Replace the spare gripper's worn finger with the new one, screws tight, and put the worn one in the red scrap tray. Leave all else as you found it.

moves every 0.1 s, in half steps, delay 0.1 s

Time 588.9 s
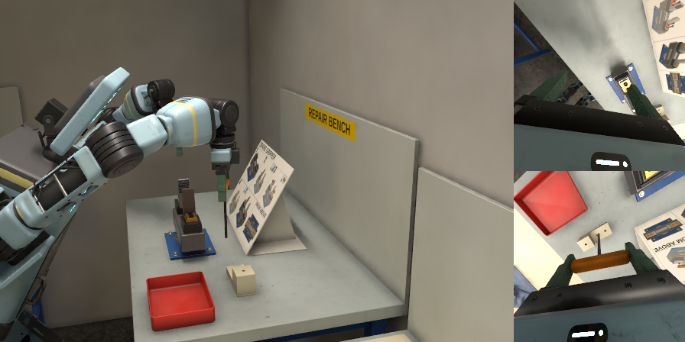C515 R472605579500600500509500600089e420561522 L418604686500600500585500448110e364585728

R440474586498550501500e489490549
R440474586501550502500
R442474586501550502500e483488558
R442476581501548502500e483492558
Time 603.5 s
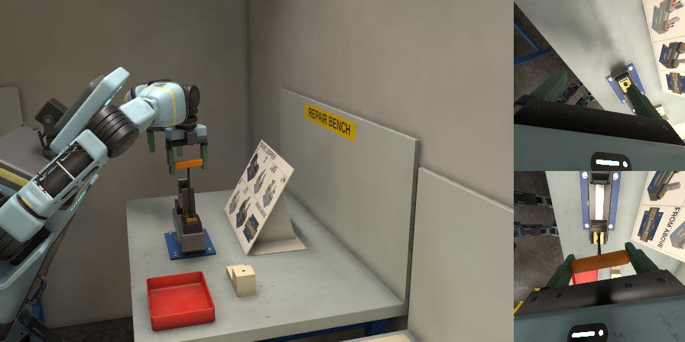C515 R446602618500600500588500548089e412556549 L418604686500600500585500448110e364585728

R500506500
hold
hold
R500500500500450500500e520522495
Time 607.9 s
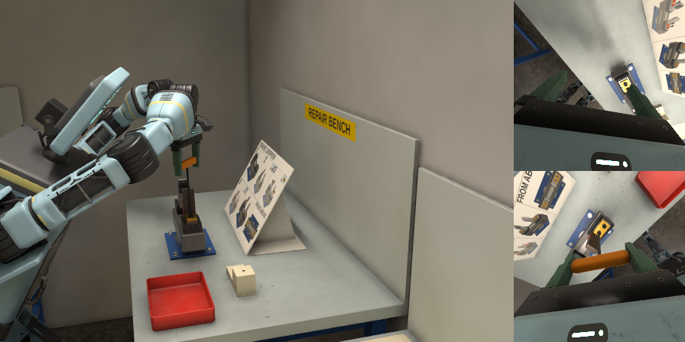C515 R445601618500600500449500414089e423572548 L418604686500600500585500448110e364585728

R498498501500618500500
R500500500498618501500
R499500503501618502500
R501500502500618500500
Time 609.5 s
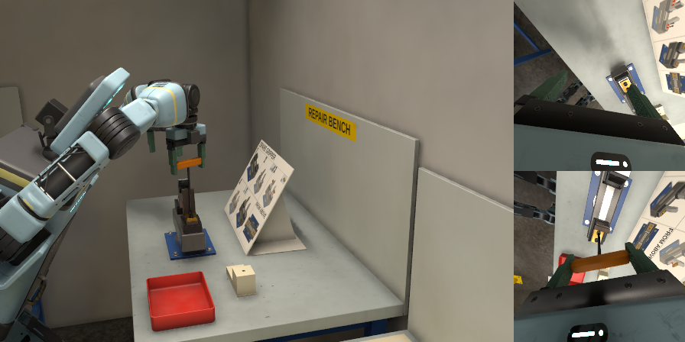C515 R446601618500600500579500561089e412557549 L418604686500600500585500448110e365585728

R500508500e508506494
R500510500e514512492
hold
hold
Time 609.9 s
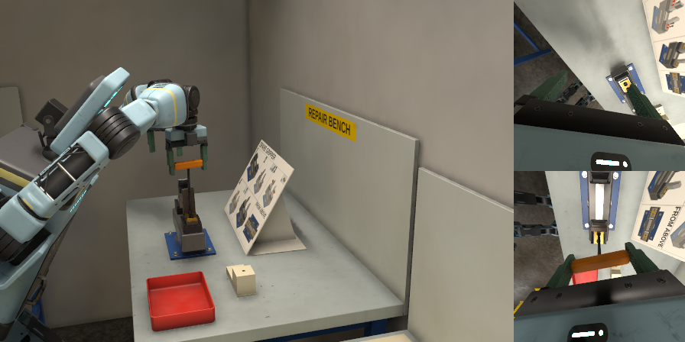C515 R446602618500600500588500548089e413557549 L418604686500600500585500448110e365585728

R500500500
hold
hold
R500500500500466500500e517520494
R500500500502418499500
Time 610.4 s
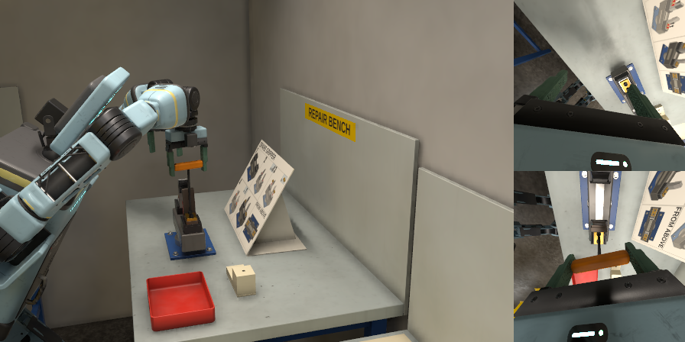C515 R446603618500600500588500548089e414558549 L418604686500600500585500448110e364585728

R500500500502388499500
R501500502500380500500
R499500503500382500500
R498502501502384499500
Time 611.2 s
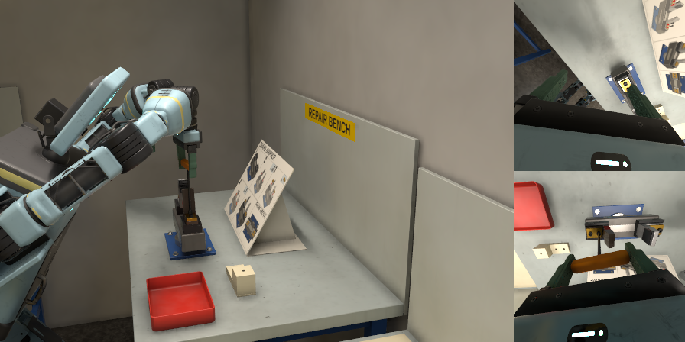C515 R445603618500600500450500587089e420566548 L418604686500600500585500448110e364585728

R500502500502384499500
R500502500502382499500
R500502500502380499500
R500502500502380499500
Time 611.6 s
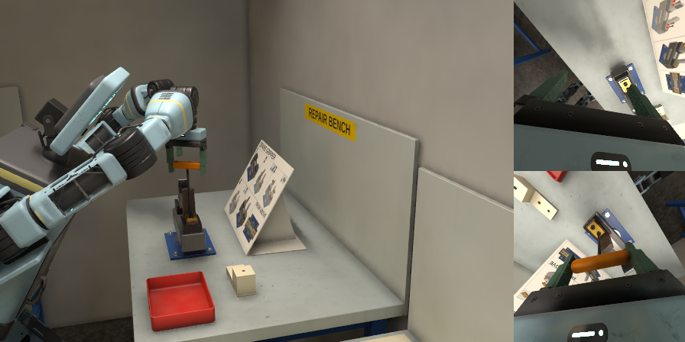C515 R445603618500600499402500519089e422570548 L418604686500600500585500448110e364585728

R502502499502382499500e505510498
R502502499502382499500
R503502501502380499500
R503502501502382499500
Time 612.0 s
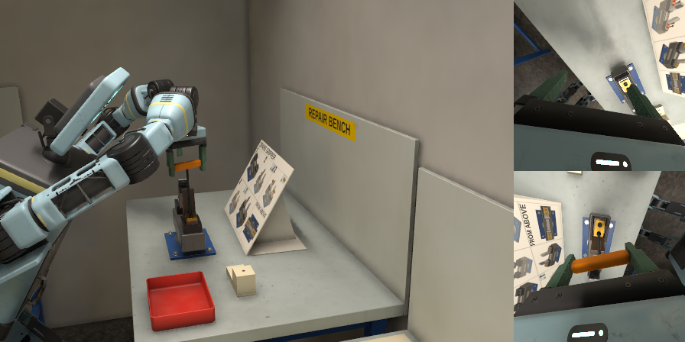C515 R445603618500600500424500435089e424572548 L418604686500600500585500448110e365585728

R503502501502382499500
R501502502502382499500
R501502502502382499500
R502502504502384499500
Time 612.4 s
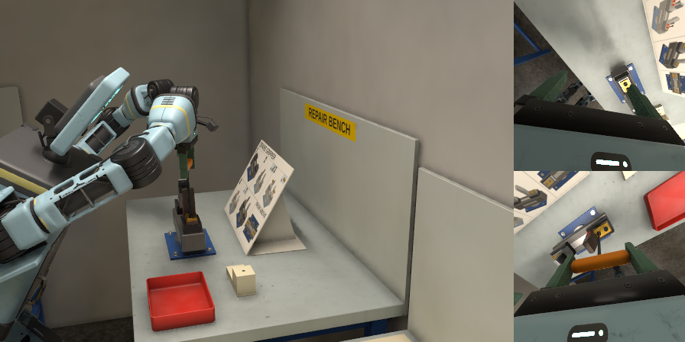C515 R446602618500600500502500400089e425576549 L418604686500600500585500448110e365585728

R502502504502384499500
R502502504502384499500
R502502504502402499500
R501502502502446499500
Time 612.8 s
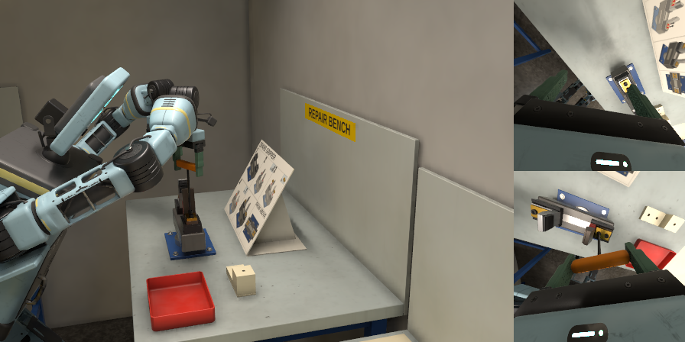C515 R446602618500600500571500430089e426578550 L418604686500600500585500448110e365585728

R501502502
hold
hold
R501494502500508500500e495488498
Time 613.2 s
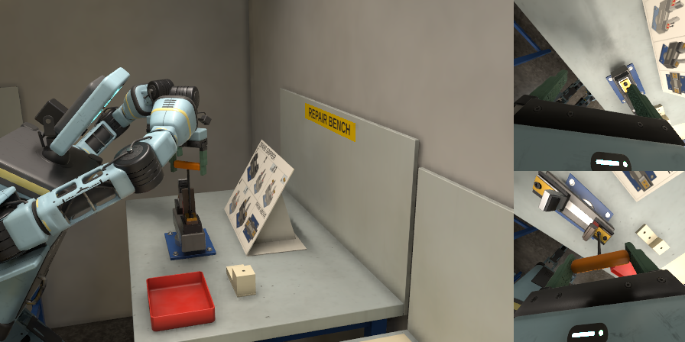C515 R446602618500600500591500458089e426578550 L418604686500600500585500448110e365585728

R500488500500522500500e492478497
R499488498502560499500e495480494
R499494498502596499500e497486493
R499498498501614502500
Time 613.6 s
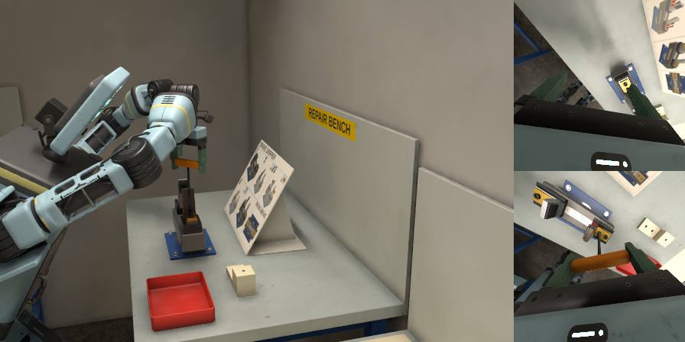C515 R446601618500600500580500440089e425575550 L418604686500600500585500448110e364585728

R499498498499618503500
R497500499499618503500
R497500499500618500500
R497498499500616500500
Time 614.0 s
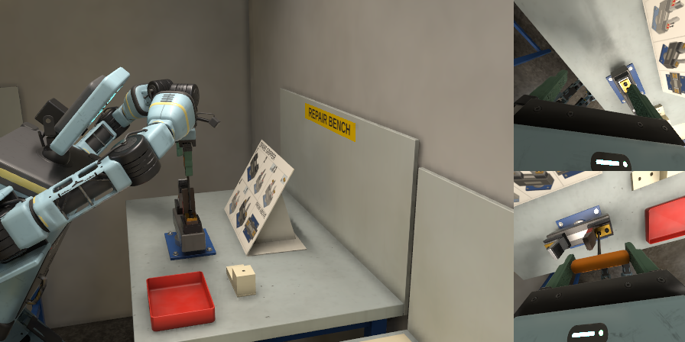C515 R446601618500600500505500400089e424573549 L418604686500600500585500448110e364585728

R498498501501616502500
R498500501499616503500e490482498
R500500500498616501500
R498498501500618500500
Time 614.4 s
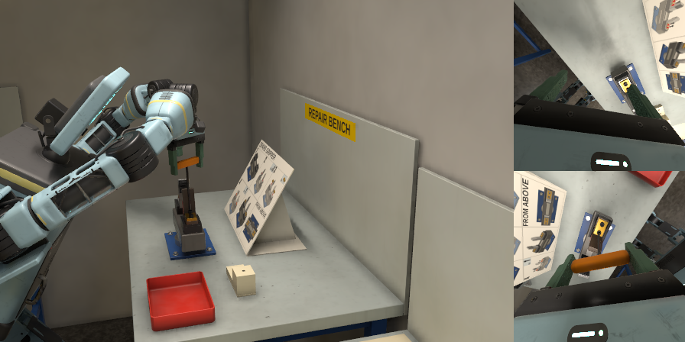C515 R445601618500600500427500432089e423570548 L418604686500600500585500448110e364585728

R498500501500618500500
R501500502501616502500
R501500502501616502500
R501498502498618501500
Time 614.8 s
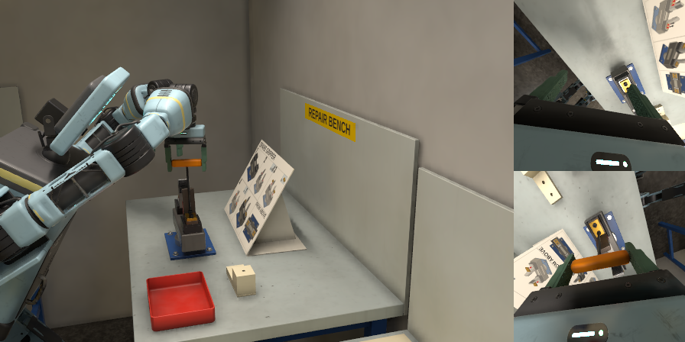C515 R445601618500600500400500502089e421567547 L418604686500600500585500448110e364585728

R501498502498618501500e484478503
R501500502500616500500
R501500502500616500500
R500500500501618502500
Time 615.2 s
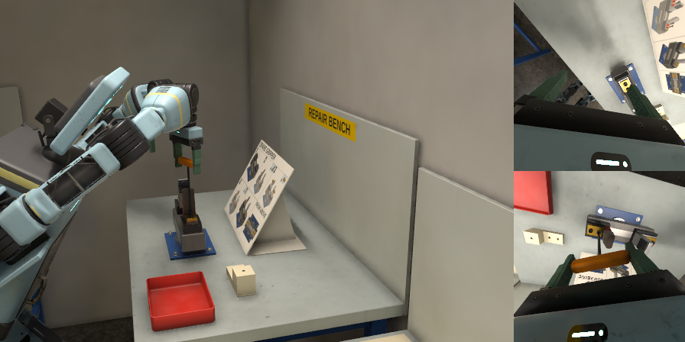C515 R445601618500600500438500578089e418563548 L418604686500600500585500448110e364585728

R500500500499618503500
R502500499498618501500
R503498501498616501500e479480507
R502498499500616500500
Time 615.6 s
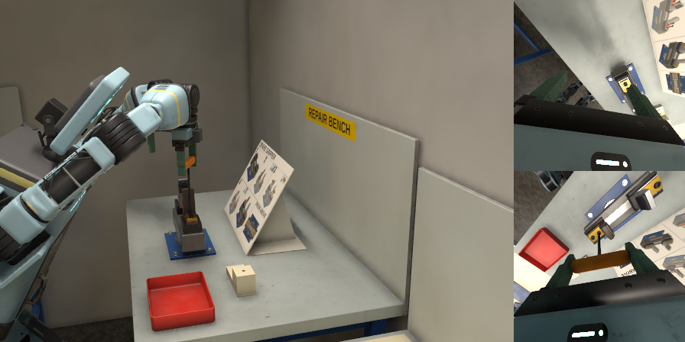C515 R446601618500600500532500595089e415560548 L418604686500600500585500448110e364585728

R500500500500610500500
R500502500501570502500
R500506500
R502508499500504500500e509508496
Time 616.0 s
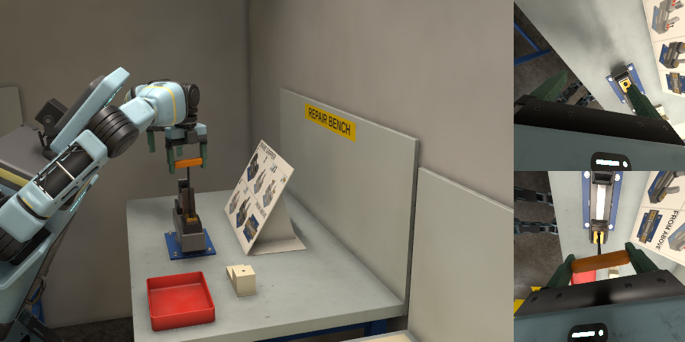C515 R446601618500600500587500549089e412556549 L418604686500600500585500448110e364585728

R500508500e511512495
R500506500
R500502500
hold
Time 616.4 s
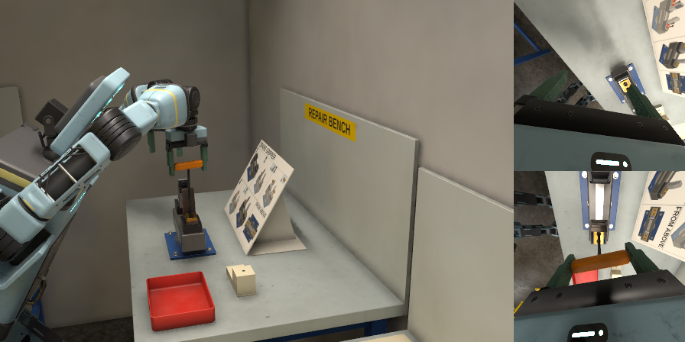C515 R446603618500600500588500548089e414558549 L418604686500600500585500448110e365585728

hold
R500500500500450500500
R499500503500402500500
R499500503502384499500
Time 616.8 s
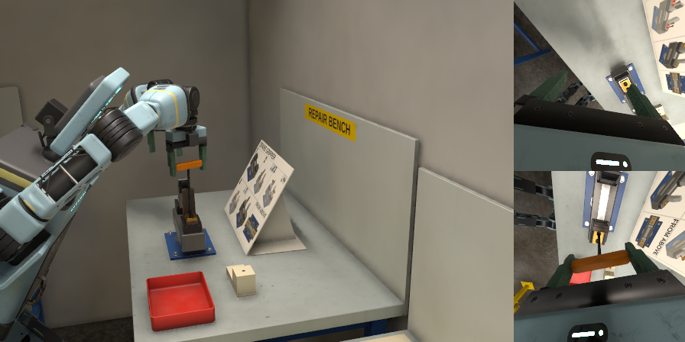C515 R446603618500600500573500568089e414558548 L418604686500600500585500448110e365585728

R498500501502382499500
R498500501502382499500
R500500500502382499500
R500500500502382499500
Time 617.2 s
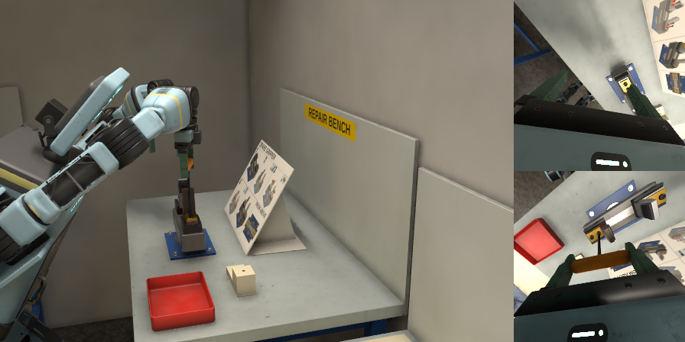C515 R445602618500600499494501600089e418563548 L418604686500600500585500448110e365585728

R500500500502384499500e509512496
R500500500502382499500
R500500500502382499500
R500502500502382499500
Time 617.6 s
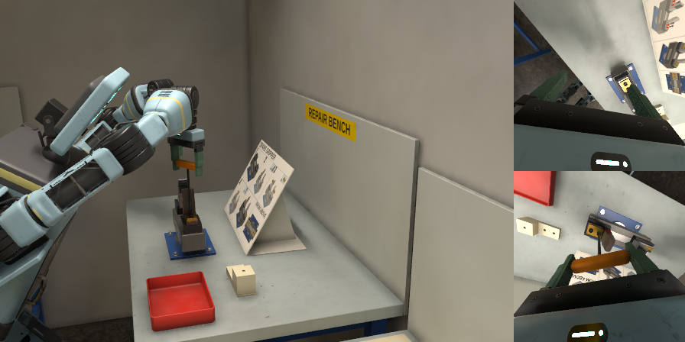C515 R445602618500600499419500559089e420566548 L418604686500600500585500448110e365585728

R500502500502382499500
R500502500502382499500
R502502499502382499500
R502502499502382499500
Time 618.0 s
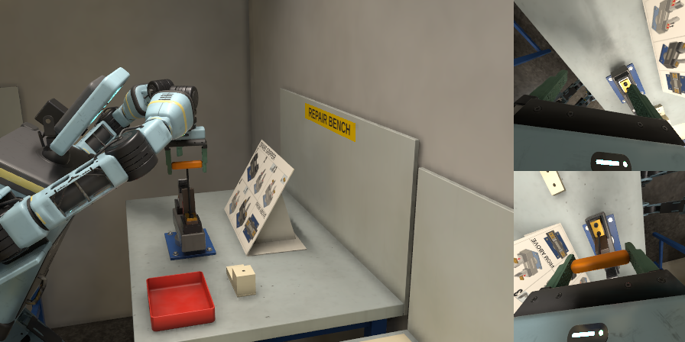C515 R445602618500600499403500475089e423570548 L418604686500600500585500448110e365585728

R502502499502382499500
R502502499502382499500
R503502501502382499500e504508500
R503502501502382499500
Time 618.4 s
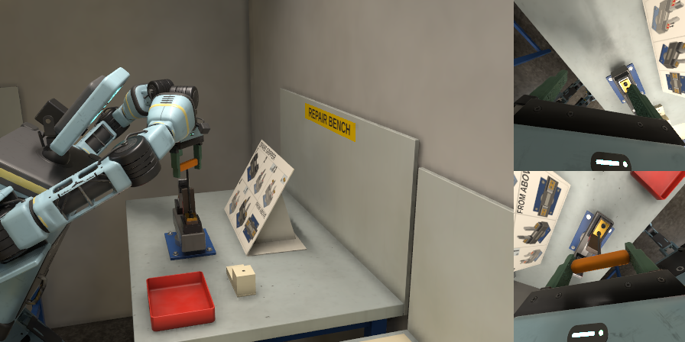C515 R445602618500600500458500409089e424574548 L418604686500600500585500448110e364585728

R501502502502380499500
R502502504502382499500
R502502504502382499500
R502502504502382499500
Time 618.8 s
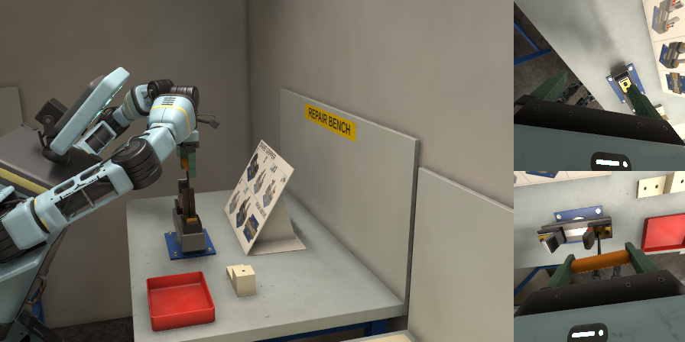C515 R446602618500600500544500410089e425576549 L418604686500600500585500448110e364585728

R501502502502390499500
R501502502502430499500
hold
hold
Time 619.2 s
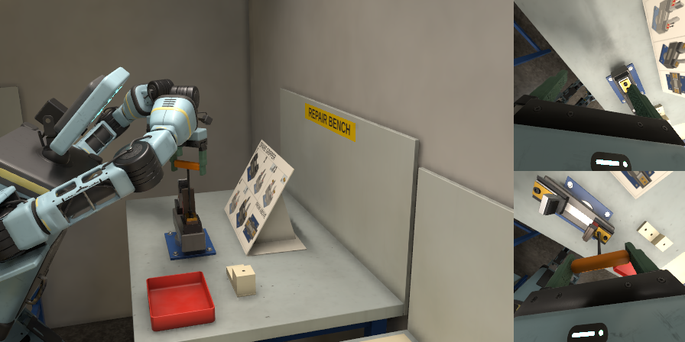C515 R446602618500600500589500454089e426578550 L418604686500600500585500448110e364585728

hold
R501494502e495488498
R501486502500508500500e489478501
R500486500500546500500
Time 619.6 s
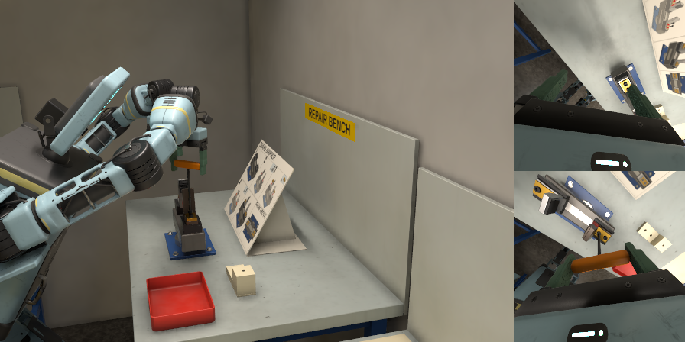C515 R446601618500600500589500454089e425577550 L418604686500600500585500448110e364585728

R499492498500588500500
R500496496500610500500
R498496496500612500500
R498496496501612502500
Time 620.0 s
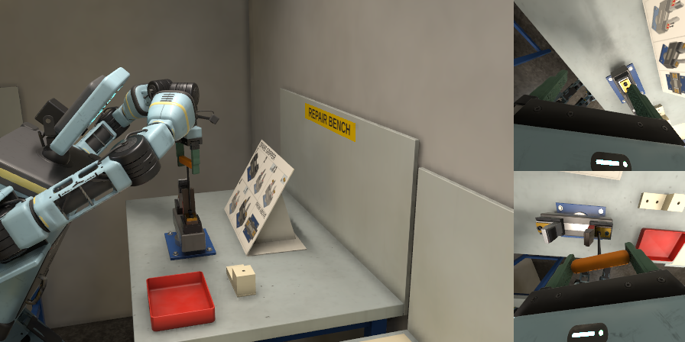C515 R446600618500600500552500415089e424574549 L418604686500600500585500448110e364585728

R500494496501610502500
R500494496499610503500
R500496496498610501500
R500496496498612501500e490480493
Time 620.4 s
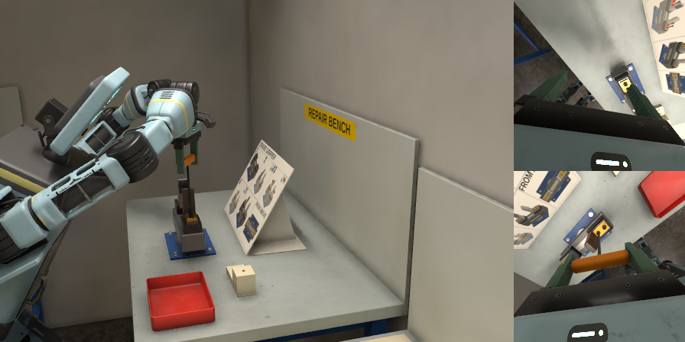C515 R446599617500600500472500404089e423571548 L418604686500600500585500448110e364585728

R500496496500612500500
R500496496500612500500
R503498497500612500500
R503500497501612502500
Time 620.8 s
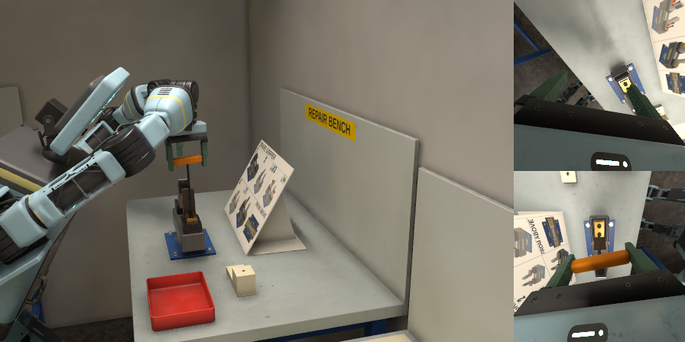C515 R446598616500600500405500467089e421568547 L418604686500600500585500448110e364585728

R503500497501612502500
R503498497500610500500
R503498497498612501500e487480500
R501500497498612501500
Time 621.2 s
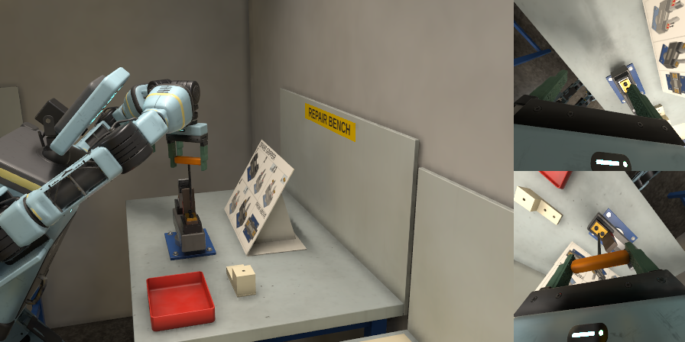C515 R447598615500600500412500548089e420565546 L418604686500600500585500448110e364585728

R501500497500612500500
R504500498500612500500
R504498498501612502500
R502500499501610502500e484480503
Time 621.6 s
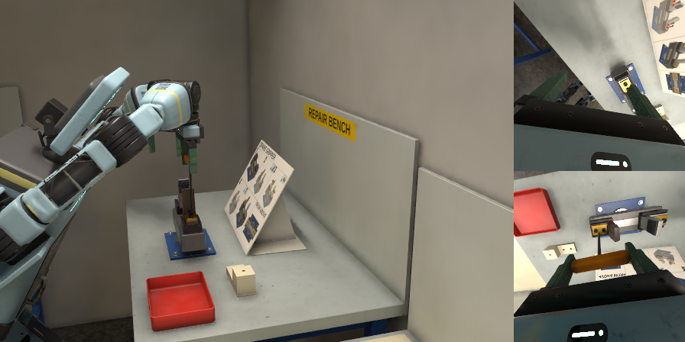C515 R447598615500600500478500598089e418561545 L418604686500600500585500448110e364585728

R502500499498612501500
R500498500498612501500
R500498500500604500500
R502500499500564500500
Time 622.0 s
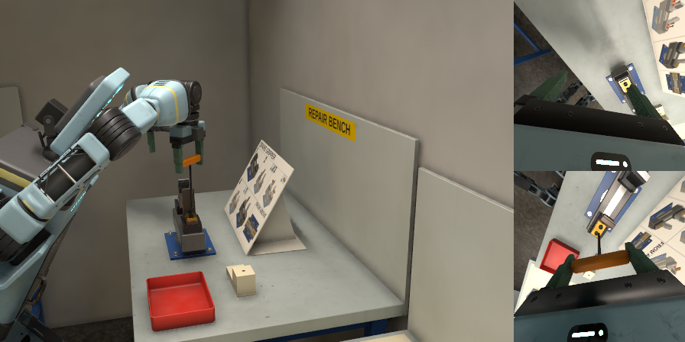C515 R448598614500600500558500582089e414557546 L418604686500600500585500448110e365585728

R502500499501522502500
R500500500
R500500500500500500500
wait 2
R498506495
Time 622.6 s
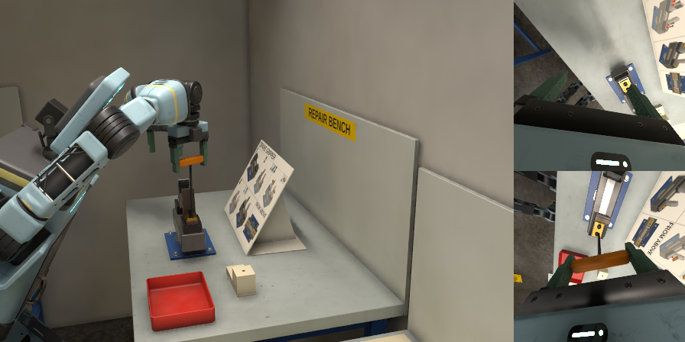C515 R448598614500600500572500569089e413556546 L418604686500600500585500448110e365585728

R497512488
R499514487e512506479
R499514492e515512484
R498512496
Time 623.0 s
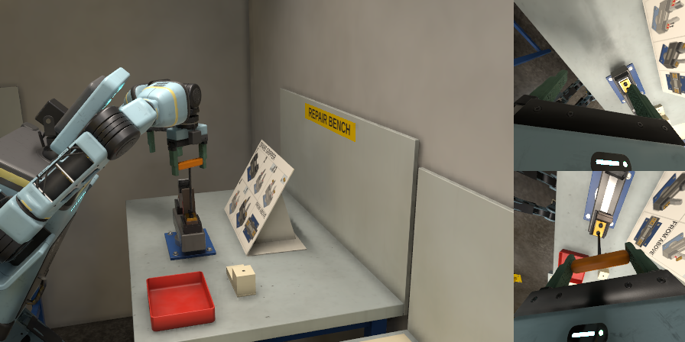C515 R447600613500600500572500569089e414556543 L418604686500600500585500448110e365585728

R500510500
R500508500
R500510500
hold
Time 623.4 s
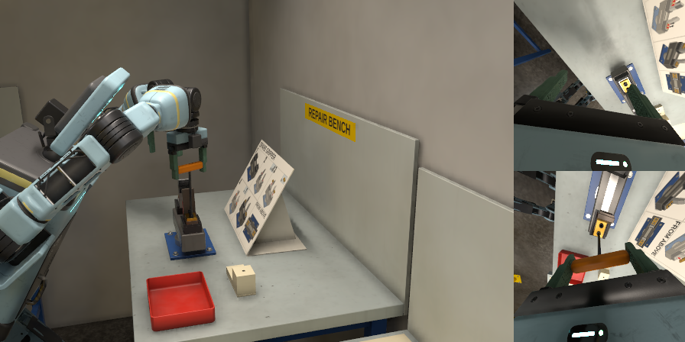C515 R447603612500600500572500569089e416558542 L418604686500600500585500448110e365585728

hold
hold
R500500500500454500500
R498500501502406499500
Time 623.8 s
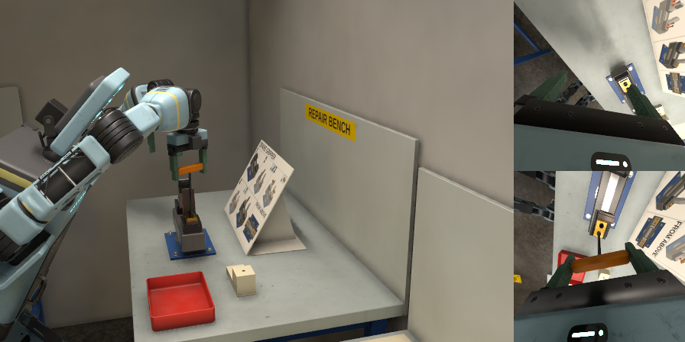C515 R447604612500600500572500569089e416558542 L418604686500600500585500448110e365585728

R498500501502388499500
R501500502502386499500
R501500502502388499500
R499500503502390499500
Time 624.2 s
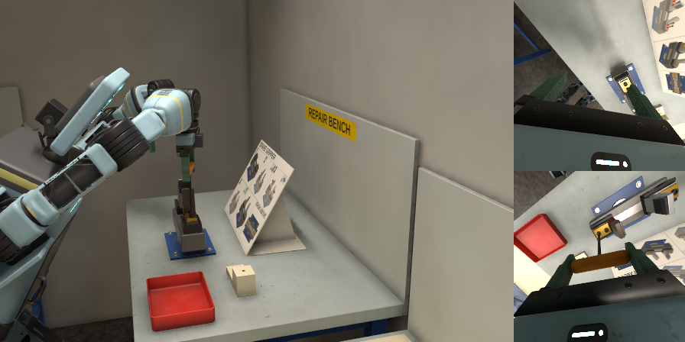C515 R447603612500600500493500600089e419562542 L418604686500600500585500448110e365585728

R498500501502386499500e512516497
R500502500502386499500
R500502500502386499500
R500502500502386499500
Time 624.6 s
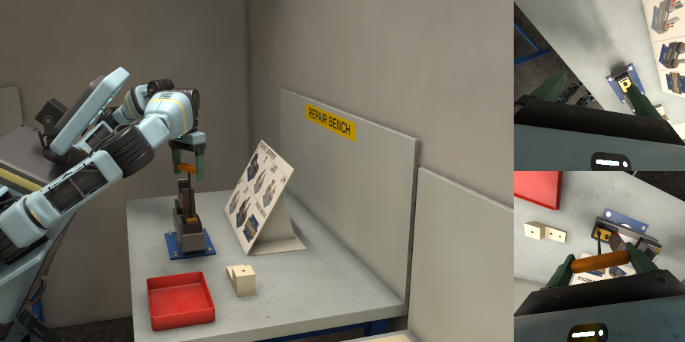C515 R447603612500600499421501561089e422566542 L418604686500600500585500448110e364585728

R500502500502386499500
R500502500503388501500
R500502500503388501500e507514497
R500502500502388499500
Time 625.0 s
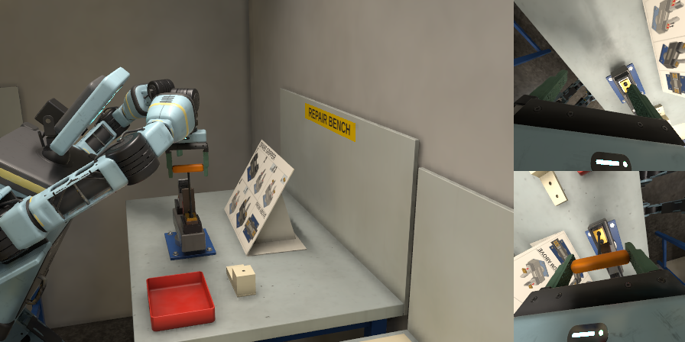C515 R447603612500600499402500481089e425571542 L418604686500600500585500448110e364585728

R500502500502386499500
R501502502502388499500
R503502501503388501500
R503502501503388501500
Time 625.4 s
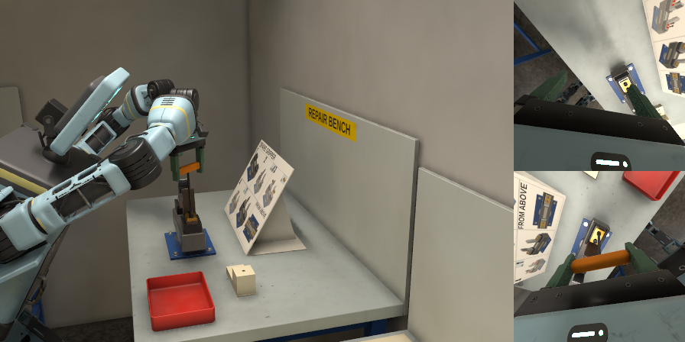C515 R447603612501600499450500414089e426574542 L418604686500600500585500448110e365585728

R501502502502388499500
R501502502502388499500
R501502502502386499500
R501502502502386499500
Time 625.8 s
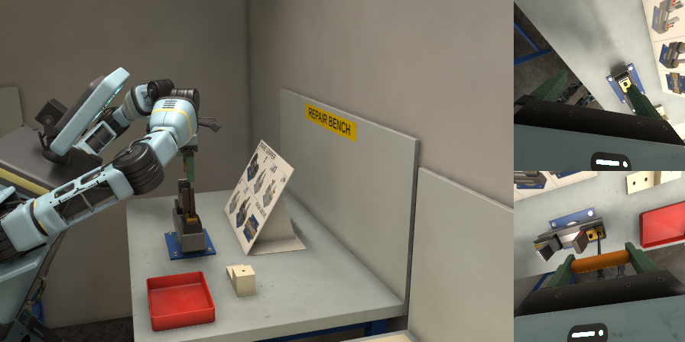C515 R447603612500600500521500402089e427577543 L418604686500600500585500448110e365585728

R501502502500386500500e502506504
R502502504500396500500
R501502502500434500500
hold
